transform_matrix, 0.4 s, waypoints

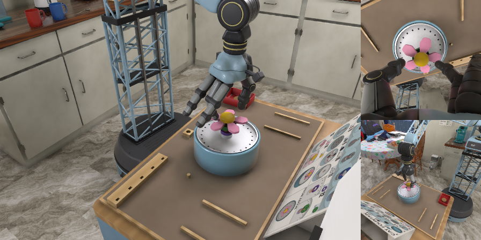R 757 -346 188, -2 -4 -100, -23 -97 4, 75, tips 0 -52 176, 30 122 160, 0 47 178, -30 125 157. Camera 1179 -950 666, -59 57 -58, 71 70 -4
matrix: 0.972 -0.235 -0.016 0.757 -0.235 -0.971 -0.039 -0.346 -0.006 0.041 -0.999 0.188; gripper: 0.075; thumb: 0.000 -0.052 0.176; index: 0.030 0.122 0.160; middle: 0.000 0.047 0.178; ring: -0.030 0.125 0.157

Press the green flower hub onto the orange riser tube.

matrix: 0.985 -0.170 -0.007 0.757 -0.170 -0.984 -0.045 -0.347 0.001 0.046 -0.999 0.188; gripper: 0.059; thumb: 0.000 -0.041 0.176; index: 0.030 0.125 0.158; middle: 0.000 0.039 0.178; ring: -0.030 0.124 0.157
